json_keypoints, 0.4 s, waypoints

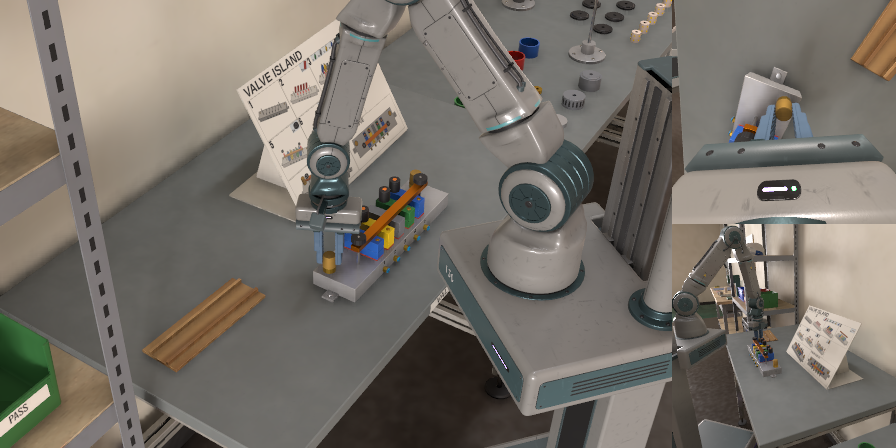R 329 -240 64, 0 0 -100, 92 -40 0, 23. Base. Camera 692 1003 1148, -23 -75 -62, -96 29 0
{"arm": {"points": [329.3, -239.8, 184.2, 309.2, -231.4, 64.2, 348.3, -248.4, 64.1]}, "base": [0.0, 0.0, 0.000]}

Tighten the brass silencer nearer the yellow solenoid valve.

{"arm": {"points": [330.0, -240.0, 185.2, 327.6, -230.2, 65.2, 331.6, -249.8, 65.2]}, "base": [0.2, -0.1, 0.001]}
